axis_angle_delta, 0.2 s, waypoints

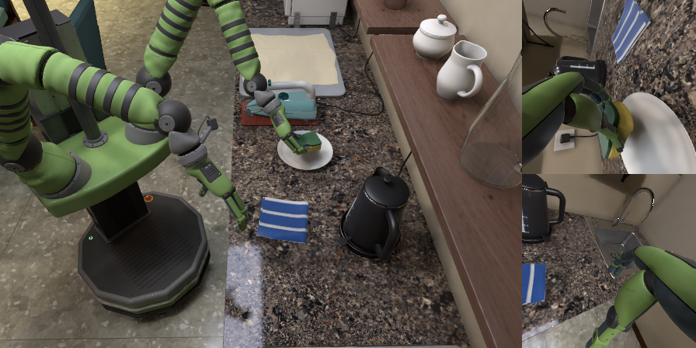R 664 13 254, 0 0 -100, 100 0 0, 118, tips 15 -28 141, 23 110 144, 6 110 144. L 554 463 86, 39 54 -74, -81 58 0, 49, tips 15 -7 146, 24 -72 145, 6 -71 144. Camera 1096 -303 991, -45 47 -76, 72 70 1

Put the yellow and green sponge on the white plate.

right position: 0.0 0.0 0.0; rotation: 0.37 -0.86 0.34 0.1
left position: -1.3 1.8 -2.8; rotation: -0.01 0.02 1.00 3.5; gripper: 3.5; thumb: 0.0 -0.3 0.0; index: 0.0 0.4 -0.1; middle: 0.0 0.3 -0.1
